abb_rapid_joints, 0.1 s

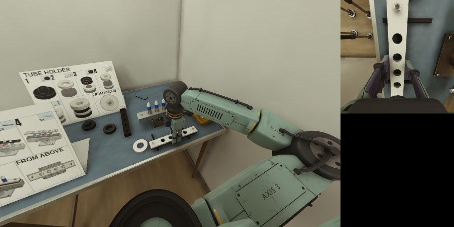R joints 89 100 -78 130 106 -93 -55, 554 -135 31, 0 0 -100, 99 13 0, 35. Torso joints 619. Base. Head -16 43. Camera 236 -23 494, 70 -20 -68, -28 -96 0
MoveAbsJ [89.2,100.5,-77.5,129.9,106.1,-92.6,-55.2], vmax, fine, tool0;
g_MoveTo 35.4;
Set_torso [619.1];
Set_base [0.0,0.0,0.0];
Set_head [-16.1,42.9];

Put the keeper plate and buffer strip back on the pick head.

MoveAbsJ [89.1,101.8,-74.0,128.5,109.3,-94.8,-55.5], vmax, fine, tool0;
g_MoveTo 0.0;
